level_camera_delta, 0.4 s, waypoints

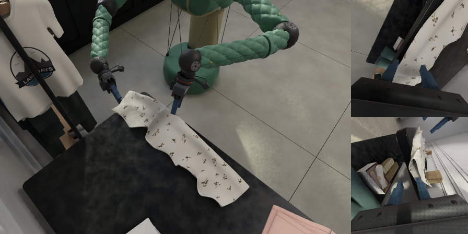R -252 863 666, 54 23 -81, 13 -97 -19, 34. L 15 784 560, -23 89 -38, -31 -44 -84, 57. Camera 1680, 1 84 55, 100 -2 0

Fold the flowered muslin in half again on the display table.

R499500500500500500500 L500506493488533499496
